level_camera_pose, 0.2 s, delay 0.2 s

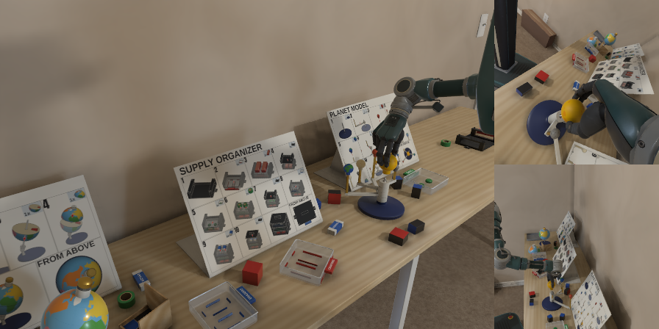R 437 528 1105, 0 100 0, -70 0 -72, 45, tips 14 16 124, 24 76 125, 7 77 125, -10 43 56, -22 42 51. Base. Camera 709, -1 44 90, 100 2 0
R609632526500600500430500428045t500500500i500500500m500500500r500500500l500500500 B500500500

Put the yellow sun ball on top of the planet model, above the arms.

R609636526500600500430500428031t502521496i499489498m500490497r500500501
